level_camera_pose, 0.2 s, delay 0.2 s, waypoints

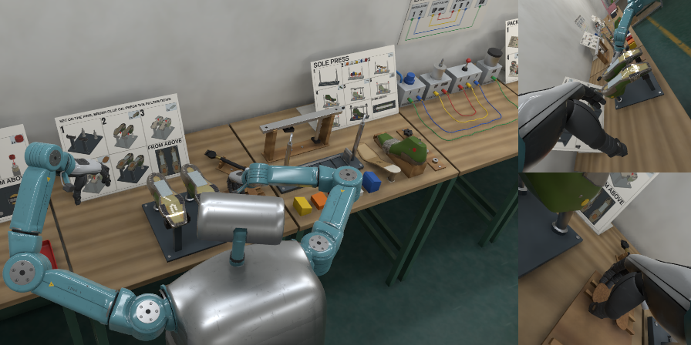R 50 1410 1300, 0 100 0, -49 0 87, 41, tips 16 19 124, 21 74 125, 4 74 125. L -366 1140 1033, 0 100 0, -62 0 -78, 85, tips 15 3 125, 21 -97 125, 4 -97 125. Base. Camera 1433, 7 70 71, 100 -9 0
R512852575500600500451500587041t500500500i500500500m500500500 L409785508500600500438500422085t500500500i500500500m500500500 B500500500

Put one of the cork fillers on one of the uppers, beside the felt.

R512848575500600500451500587026t500508499i500495499m500496499 Lt500501500i501499500
